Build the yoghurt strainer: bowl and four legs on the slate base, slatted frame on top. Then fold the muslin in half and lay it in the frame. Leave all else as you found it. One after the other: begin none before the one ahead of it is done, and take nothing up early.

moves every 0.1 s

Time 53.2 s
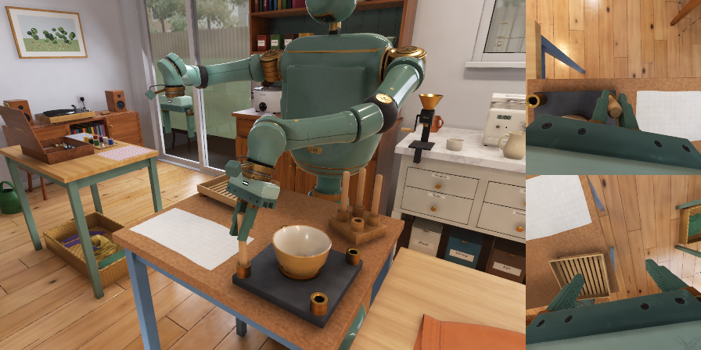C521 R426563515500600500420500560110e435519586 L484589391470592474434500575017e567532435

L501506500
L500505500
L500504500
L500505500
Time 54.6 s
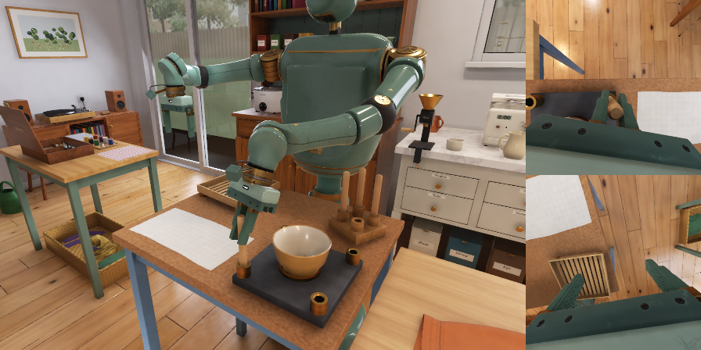C521 R426562515500600500420500560110e435519586 L484591391469591473434500575017e566533436

hold
L501508500
L501505500
L501503500
L501500499
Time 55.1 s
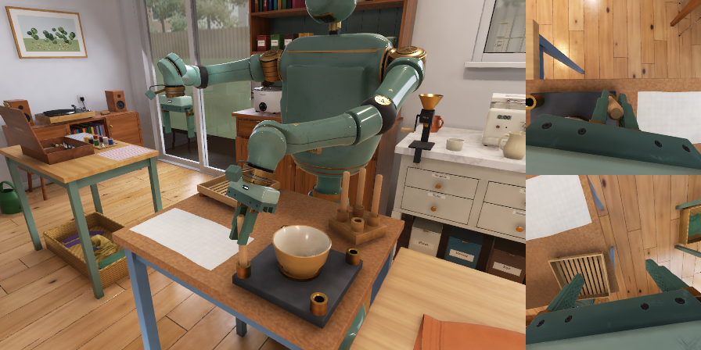C521 R426563515500600500420500560110e435519586 L484591391469591474434500575017e567533436

L501498500
L501496500
hold
hold
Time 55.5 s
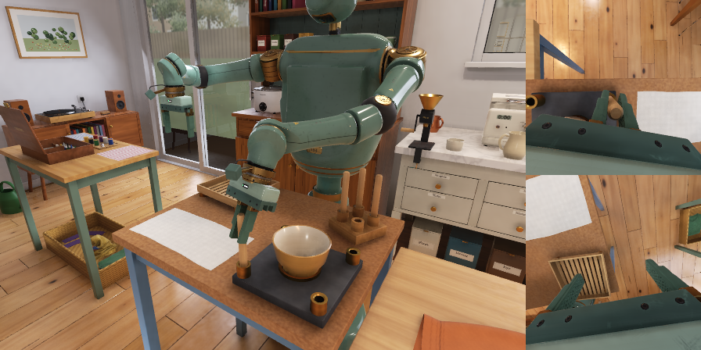C521 R426562515500600500420500560110e435519586 L484590391469592474434499575017e567533436

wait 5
L502500499
hold
hold
L501500500
L501499500
L501498500
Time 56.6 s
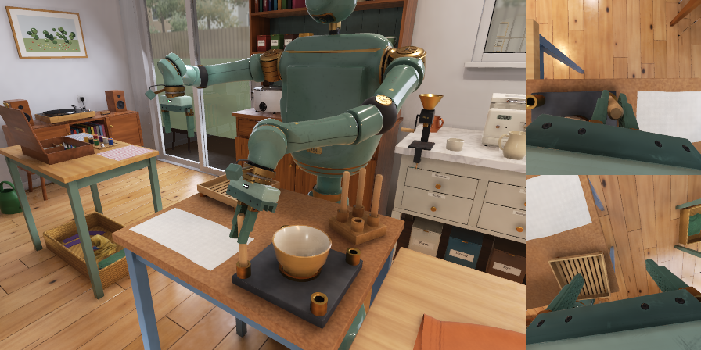C521 R426563515500600500420500560110e435519586 L484590391469592474434499575017e567533436

L501496500
L501495500
L501496500
hold
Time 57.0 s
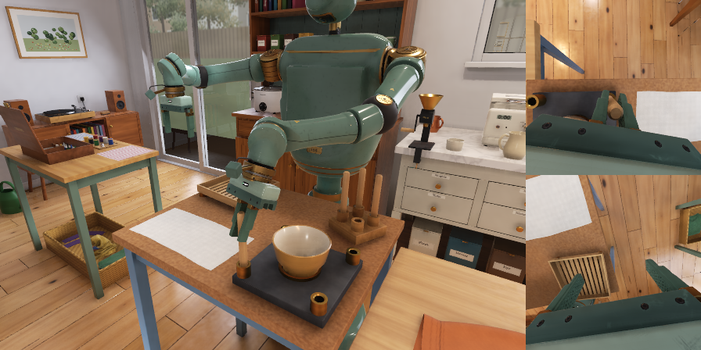C521 R426563515500600500420500560110e435519586 L484589391469592474434499575017e567532435

hold
hold
L501496500
L501494500
L501493500
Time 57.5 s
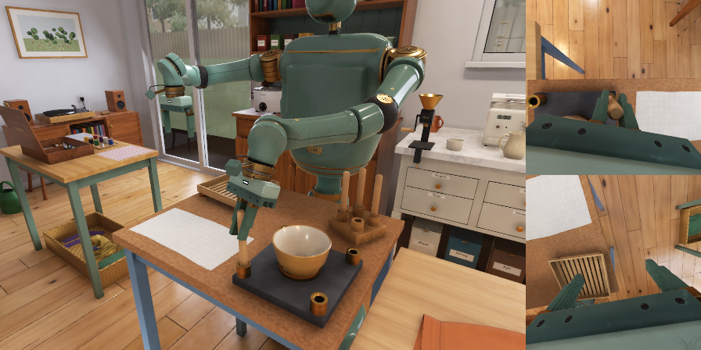C521 R426563515500600500420500560110e435519586 L484587391469592474434499575017e567532435

L501493500
L502492500
L502492501
L501492501
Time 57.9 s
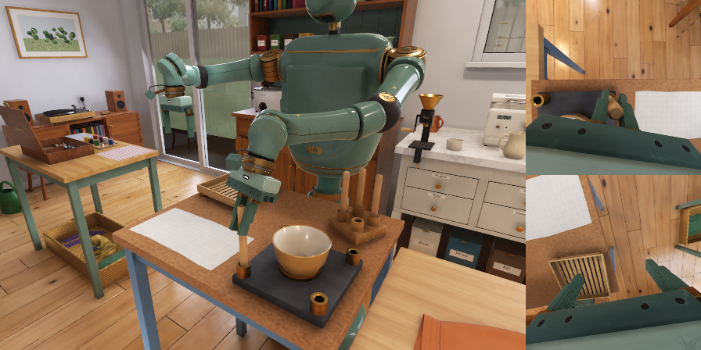C521 R426563515500600500420500560110e435519586 L484585391469592474434499575017e568531434

L499493501
L499493501
L500494501
hold
